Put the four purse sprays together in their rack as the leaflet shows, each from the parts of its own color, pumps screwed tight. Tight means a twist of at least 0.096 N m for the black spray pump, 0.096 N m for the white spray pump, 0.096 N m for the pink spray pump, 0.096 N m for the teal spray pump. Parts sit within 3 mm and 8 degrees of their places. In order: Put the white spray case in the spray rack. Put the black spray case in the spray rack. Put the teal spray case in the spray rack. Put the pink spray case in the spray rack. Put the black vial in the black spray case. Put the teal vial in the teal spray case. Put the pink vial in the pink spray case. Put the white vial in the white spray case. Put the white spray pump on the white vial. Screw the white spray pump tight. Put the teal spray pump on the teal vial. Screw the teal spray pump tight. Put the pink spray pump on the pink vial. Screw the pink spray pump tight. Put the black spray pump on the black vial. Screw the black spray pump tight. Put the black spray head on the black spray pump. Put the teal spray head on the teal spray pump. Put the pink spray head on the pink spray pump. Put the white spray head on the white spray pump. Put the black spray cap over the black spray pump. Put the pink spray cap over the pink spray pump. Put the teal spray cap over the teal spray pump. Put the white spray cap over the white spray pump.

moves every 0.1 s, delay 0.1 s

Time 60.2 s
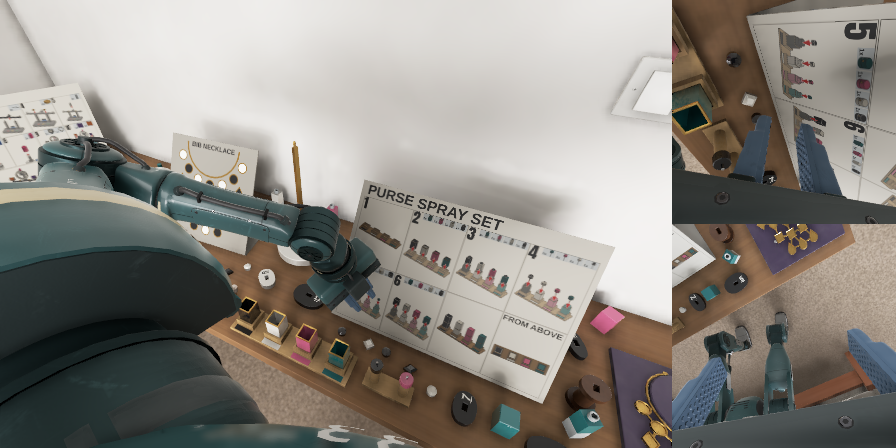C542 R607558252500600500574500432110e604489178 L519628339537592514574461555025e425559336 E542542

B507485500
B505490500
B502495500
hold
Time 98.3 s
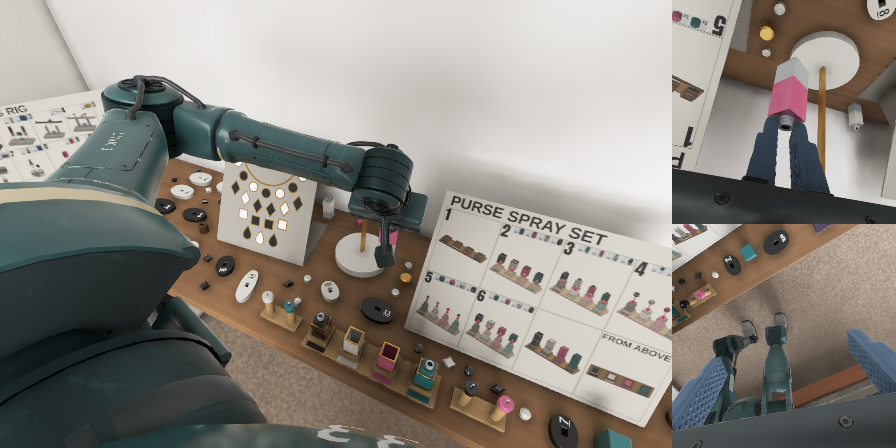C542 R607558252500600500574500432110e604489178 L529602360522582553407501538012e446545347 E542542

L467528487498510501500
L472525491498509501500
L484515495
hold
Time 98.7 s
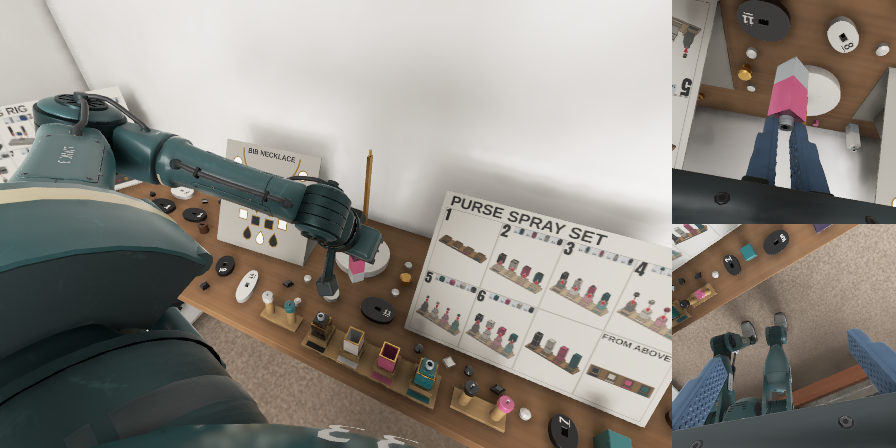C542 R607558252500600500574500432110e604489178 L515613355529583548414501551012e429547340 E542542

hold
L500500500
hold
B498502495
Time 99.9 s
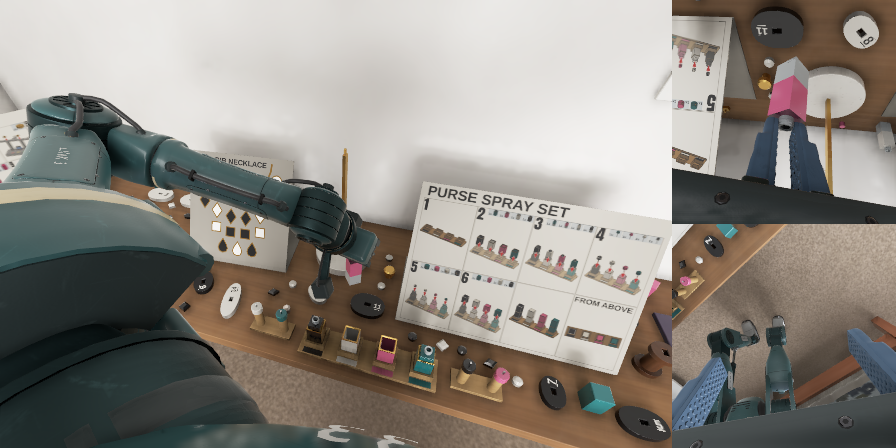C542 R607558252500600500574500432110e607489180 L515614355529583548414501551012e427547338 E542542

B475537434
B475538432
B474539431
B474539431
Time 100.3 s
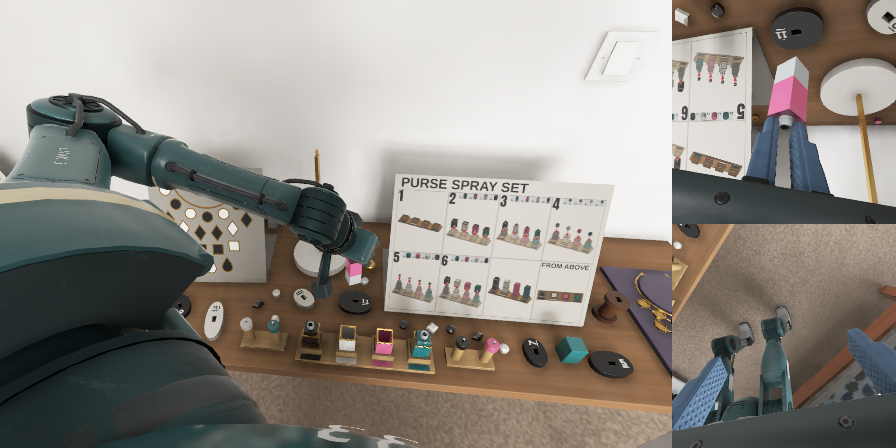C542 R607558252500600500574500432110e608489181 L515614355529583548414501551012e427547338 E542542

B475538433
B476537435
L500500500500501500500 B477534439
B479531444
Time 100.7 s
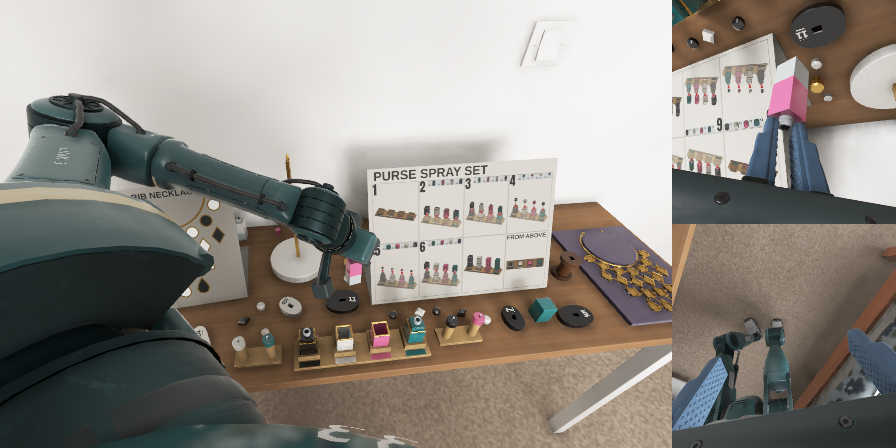C542 R607558252500600500574500432110e604489178 L515614355529583547414501551012e428547340 E542542

B481528450
B483524456
B485520462
B488516470
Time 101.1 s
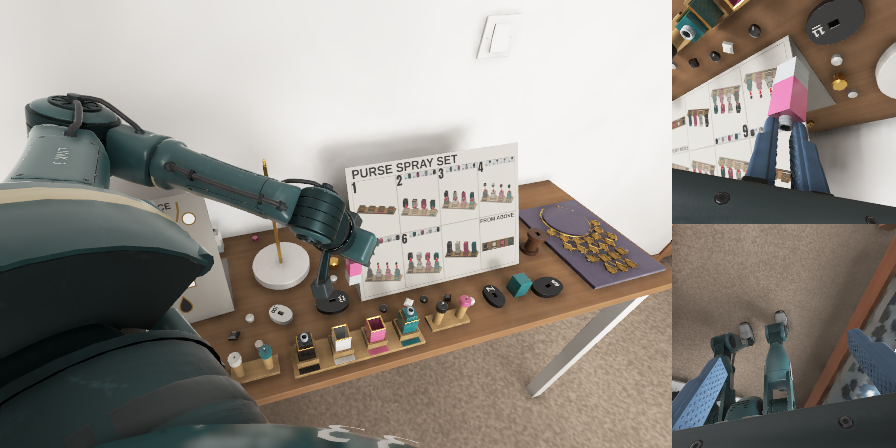C542 R607558252500600500574500432110e604489178 L515614355529583547414501552012e428547340 E542542

B492511480
B496507489
hold
hold
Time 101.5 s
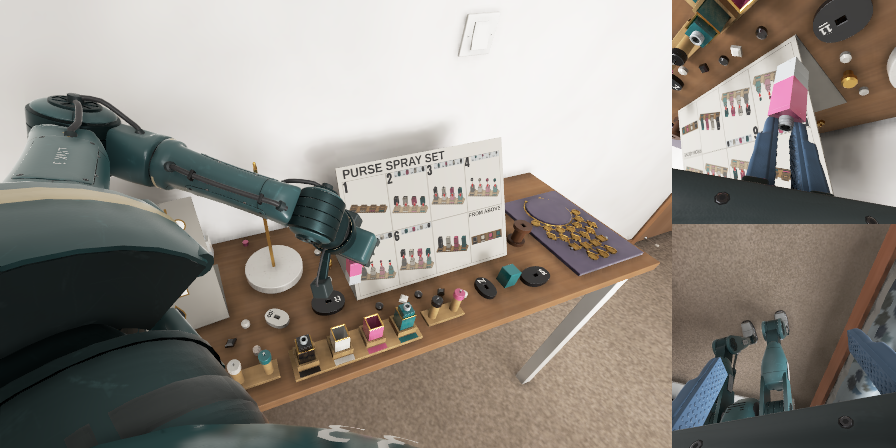C542 R607558252500600500574500432110e605489178 L515613355529583547414501552012e428547339 E542542

hold
hold
hold
L507502490
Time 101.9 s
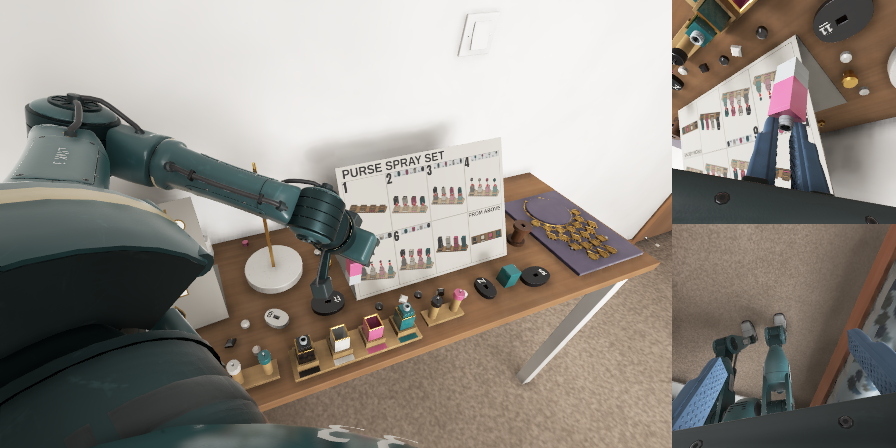C542 R607558252500600500574500432110e604489178 L515614355529583547414501552012e427547340 E542542

L514505480
L518506474
L519507472
L518506473
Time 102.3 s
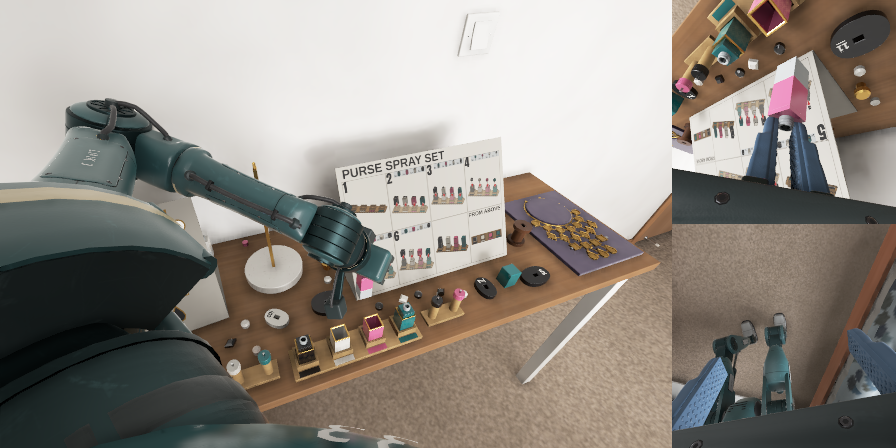C542 R607558252500600500574500432110e604489178 L522616345529583547414501551012e438551344 E542542

L515506477
L508503488
L502501496
hold
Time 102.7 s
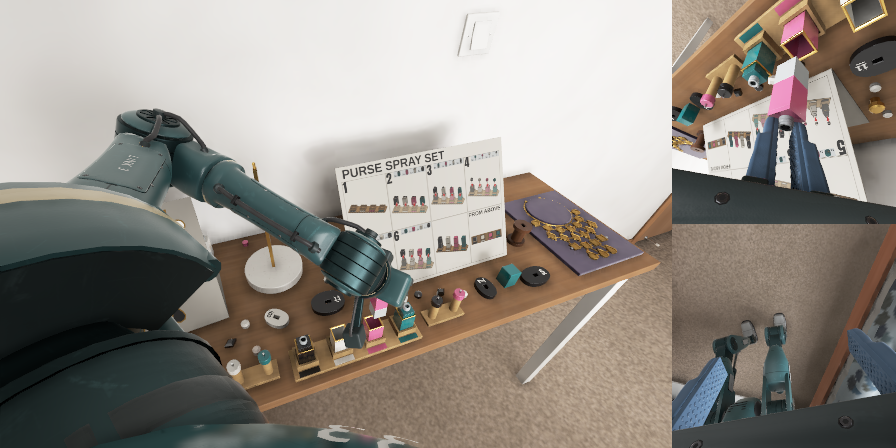C542 R607558252500600500574500432110e604489178 L526618338529583547414501551012e445554346 E542542

L500500500
L500500500501499500500
L499504499501498500500
L498508498500497500500
L498509498500497500500
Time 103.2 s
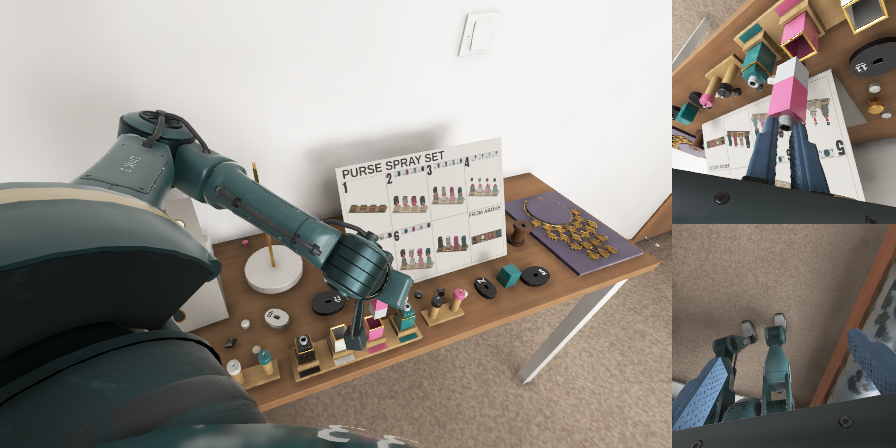C542 R607558252500600500574500432110e604489178 L526619338528583548413501550012e446556346 E542542

L498509498500497500500
L498510498
L499509500
L500508500
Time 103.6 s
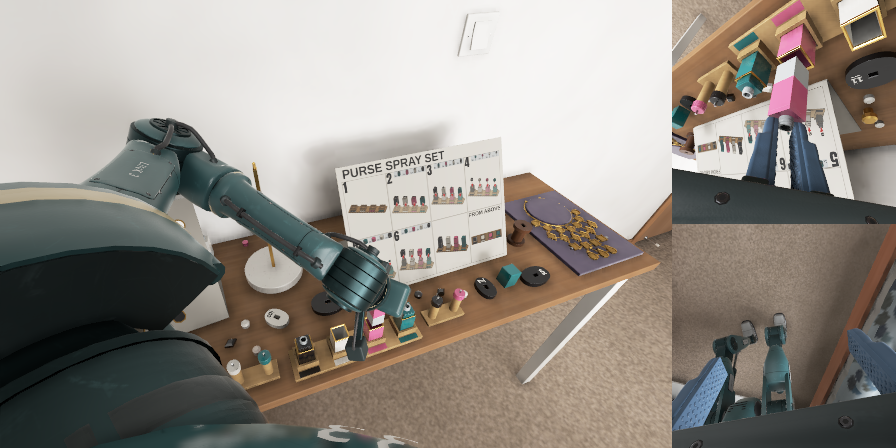C542 R607558252500600500574500432110e604489178 L525622337527583549412501547012e447557346 E542542

L500507500
L500507500
L500508499
L500508499
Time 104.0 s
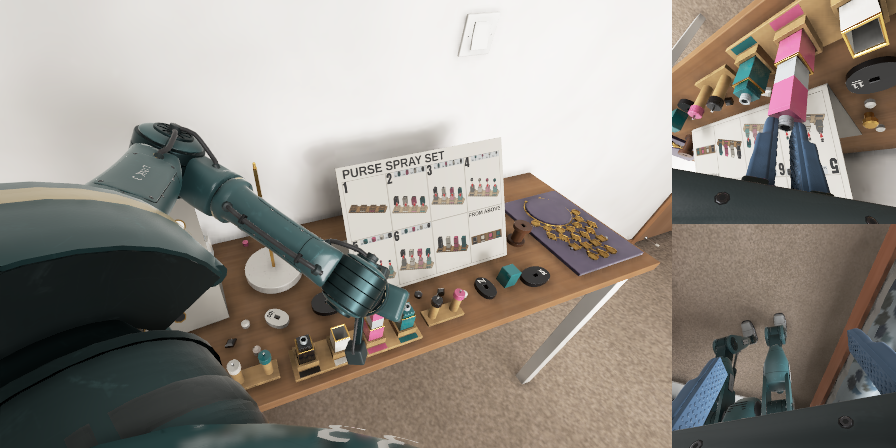C542 R607558252500600500574500432110e604489178 L525626337527583549412501547012e448559346 E542542

hold
L500500500
hold
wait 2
L500499500
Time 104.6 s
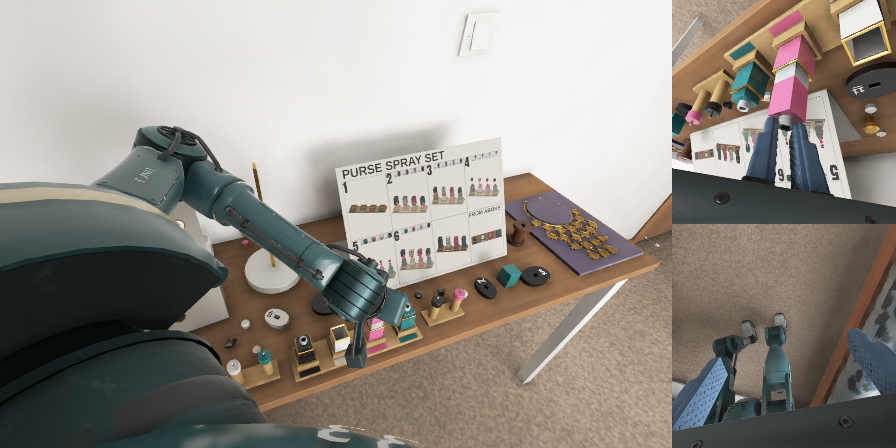C542 R607558252500600500574500432110e604489178 L525627337527583549412501547012e448560345 E542542

hold
L500499500
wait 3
L500510500
L500519500e505505500
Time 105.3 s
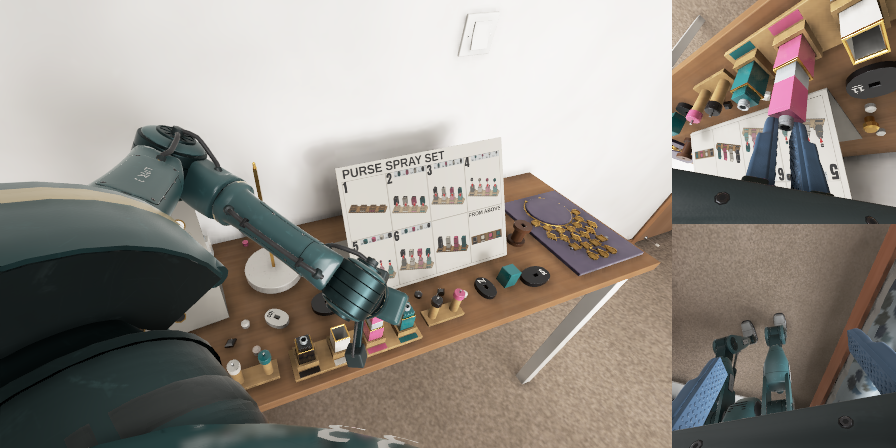C542 R607558252500600500574500432110e604489178 L525628337526583549411501547012e448560345 E542542

L500523500
L500521500
L500516499
L500509499
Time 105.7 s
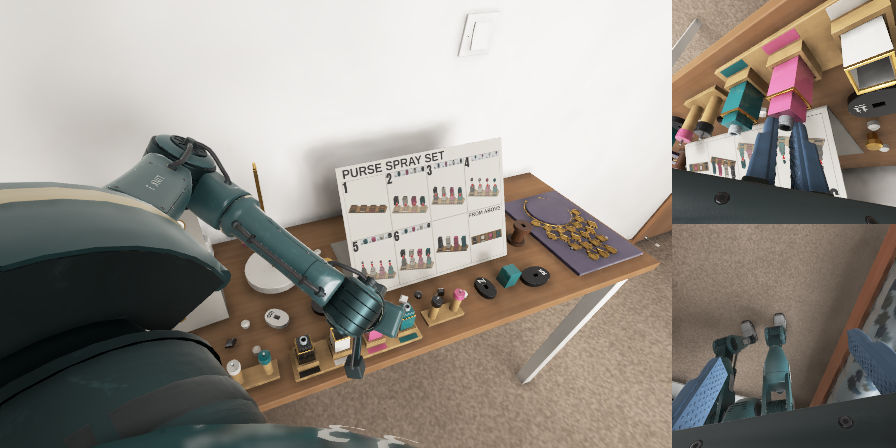C542 R607558252500600500574500432110e604489178 L525637337526583549411500547012e450563345 E542542

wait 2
L500503500
hold
L500503500499500500516
hold
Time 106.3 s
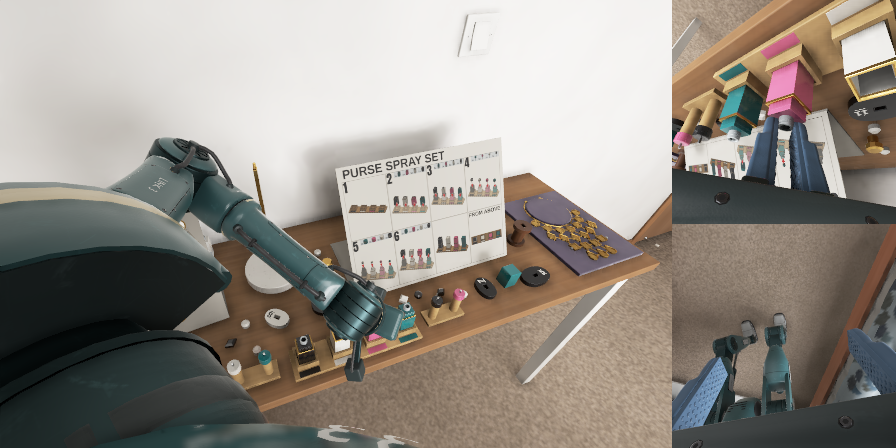C542 R607558252500600500574500432110e604489178 L525637338527582550411500547012e450564345 E542542

hold
hold
hold
hold
L499491500
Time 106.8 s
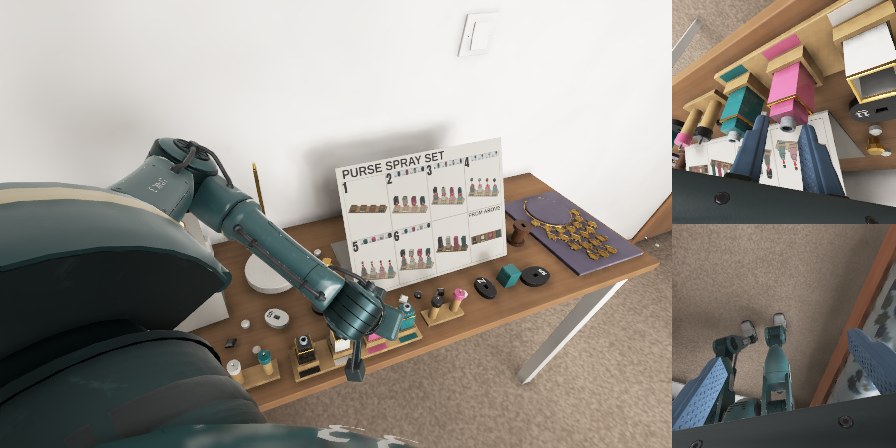C542 R607558252500600500574500432110e604489178 L525638337527583549412501547028e450564345 E542542

L497480502
L488475508498505496500
L476478513496510492508
L465484515496512491500
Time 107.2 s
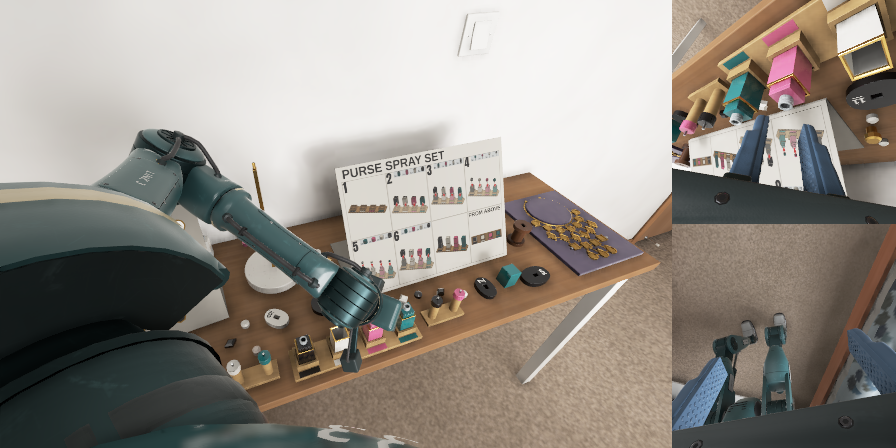C542 R607558252500600500574500432110e604489178 L521630340532583546414505551029e436556342 E542542

L460489514496512491500
L458490511497511491500
L457489509497510492500
L456488506497509493500
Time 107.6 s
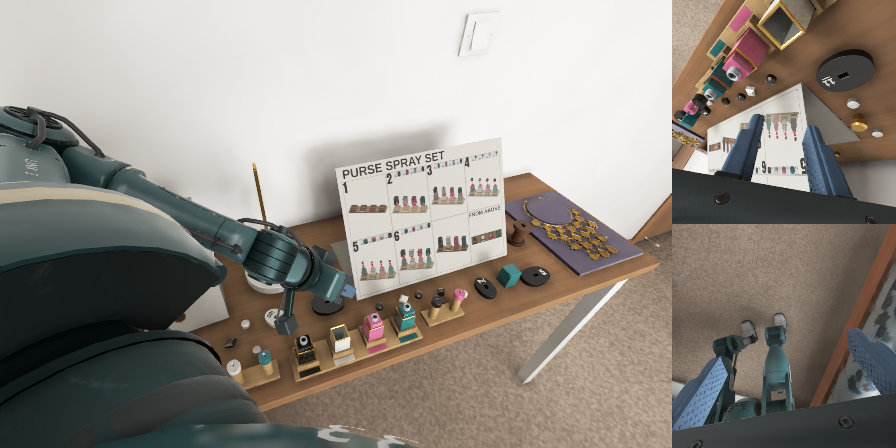C542 R607558252500600500574500432110e604489178 L504624345550579535426518564036e408543324 E542542

L458487506498508493500
L470489504499505495500
L481492502500503497500
L486495501500502498500e496488489
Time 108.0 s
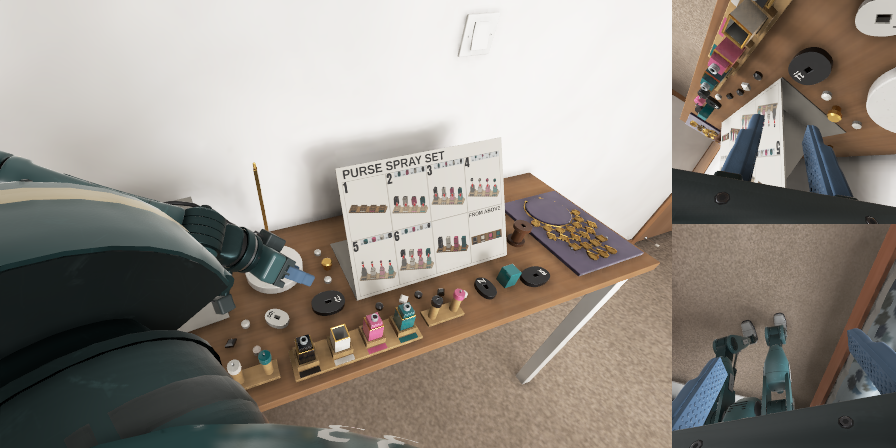C542 R607558252500600500574500432110e604489178 L489620347559576528434526570036e399534312 E542542

L487496501
L486495501500501498500
L485495500500502498500
L484495502
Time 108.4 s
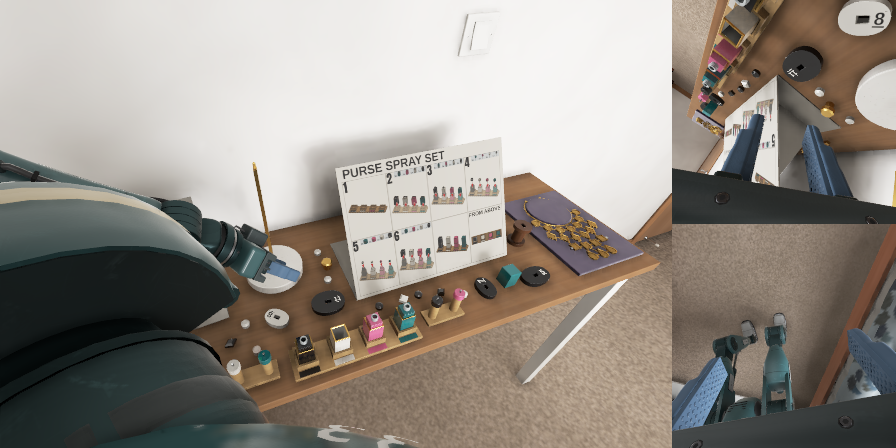C542 R607558252500600500574500432110e604489178 L483617348562574527436528572036e398527309 E542542

L483495502500501499500
L482494501500501498500
L482494500500502498500
L481495500
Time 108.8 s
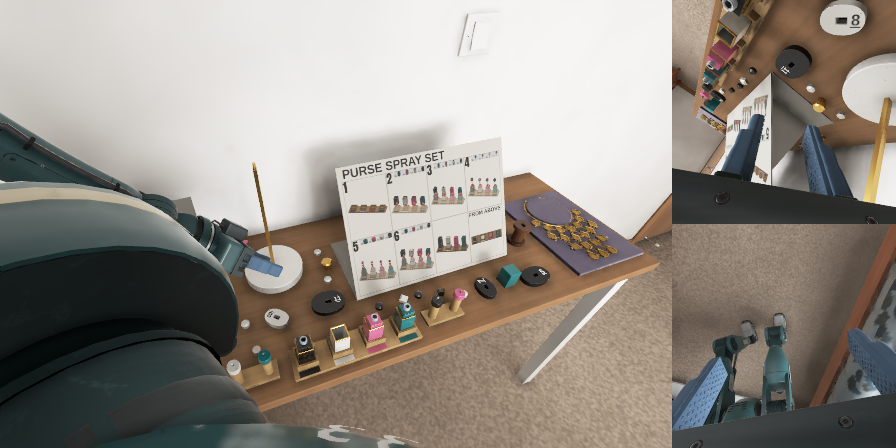C542 R607558252500600500574500432110e604489178 L476615349564572526438529573036e406512313 E542542

L476497502499501498500
L470498505500502497500
L475499504
L488500502
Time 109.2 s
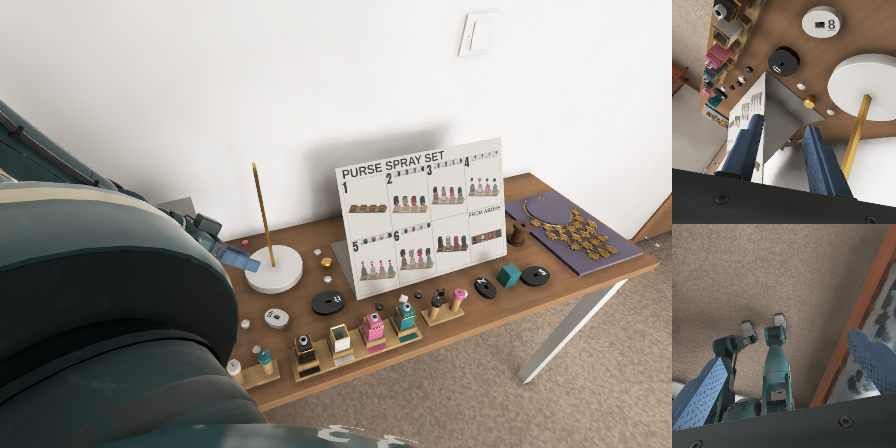C542 R607558252500600500574500432110e604489178 L464613350567570524441531575036e412504314 E542542

hold
hold
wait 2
B500500501
B497505509
